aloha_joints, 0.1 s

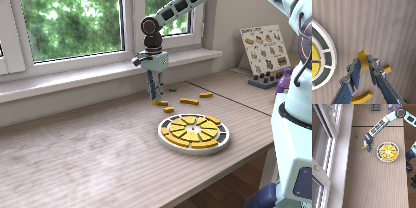R joints -115 -64 -130 84 -60 59 -70, 497 -350 85, -1 -9 -100, 95 -31 1, 19. Torso joints 358. Base. Camera 192 501 466, 31 -85 -42, -94 -34 0
[-2.009, -1.112, -2.274, 1.467, -1.044, 1.026, -1.228, 0.14, 0.358, 0.000, 0.000, 0.000]

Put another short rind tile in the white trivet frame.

[-1.936, -1.064, -2.247, 1.615, -1.073, 1.008, -1.011, 0.10, 0.359, 0.000, 0.000, 0.000]
